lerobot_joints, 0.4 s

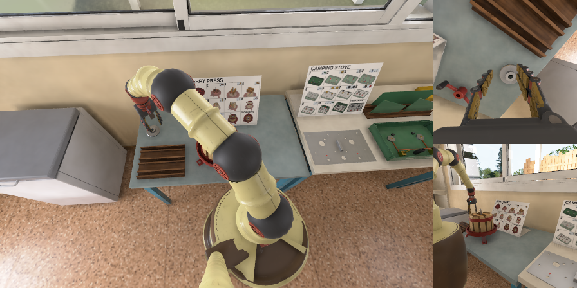R joints -22 42 26 61 1 51 5, 701 280 867, -1 1 -100, -28 96 1, 60. Torso joints 234. Base. Camera 41 171 1706, 43 -18 -88, -38 -93 1
{"j1.pos": -22.3, "j2.pos": 42.1, "j3.pos": 25.5, "j4.pos": 61.3, "j5.pos": 1.0, "j6.pos": 50.7, "j7.pos": 5.2, "grip.pos": 46, "t1.pos": 233.8, "forward.pos": 0.0, "left.pos": 0.0, "turn_left.pos": 0.0}

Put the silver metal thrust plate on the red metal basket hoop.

{"j1.pos": -23.6, "j2.pos": 51.4, "j3.pos": 22.0, "j4.pos": 52.5, "j5.pos": 0.3, "j6.pos": 53.5, "j7.pos": 1.7, "grip.pos": 46, "t1.pos": 233.9, "forward.pos": 0.0, "left.pos": -0.1, "turn_left.pos": 0.0}
